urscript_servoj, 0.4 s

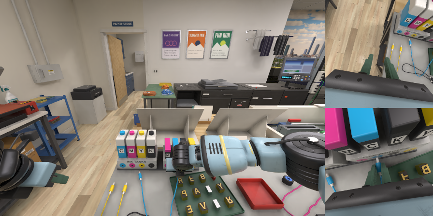R joints 113 19 -113 92 63 -63 84, 582 -71 41, 47 0 -88, 1 -100 0, 13. L joints 118 79 -85 139 -105 83 -119, 413 320 204, 50 0 -87, 0 -100 -1, 33. Torso joints 464. Base. Head 0 22. Camera 169 0 539, 93 0 -38, 0 -100 0
servoj([1.9780, 0.3336, -1.9661, 1.6143, 1.0952, -1.0939, 1.4738]) # right
rq_move(224) # right
servoj([2.0604, 1.3710, -1.4907, 2.4268, -1.8343, 1.4452, -2.0774]) # left
rq_move(179) # left
set_torso([0.464])
set_base([0.000, 0.000, 0.0000])
set_head([0.0000, 0.3881])

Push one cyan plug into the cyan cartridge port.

servoj([1.9729, 0.3263, -1.9621, 1.5875, 1.1033, -1.0882, 1.4540]) # right
rq_move(254) # right
servoj([2.0598, 1.3710, -1.4912, 2.4251, -1.8347, 1.4442, -2.0787]) # left
set_head([0.0000, 0.3855])
